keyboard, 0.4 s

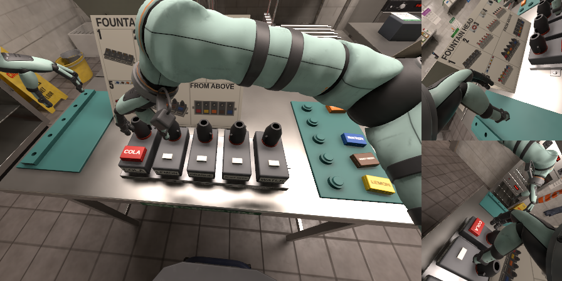R -139 255 210, -1 100 1, -98 -1 21, 71, tips 12 -3 104, 18 81 105, 4 81 106. L -377 251 334, 1 100 0, -65 1 -76, 63, tips 13 -1 105, 18 -77 106, 4 -77 105. Base. Head 5 37. Camera 405, -2 81 59, 100 2 0

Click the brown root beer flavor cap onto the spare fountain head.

R> d96 r3 e12 x1 L> x1
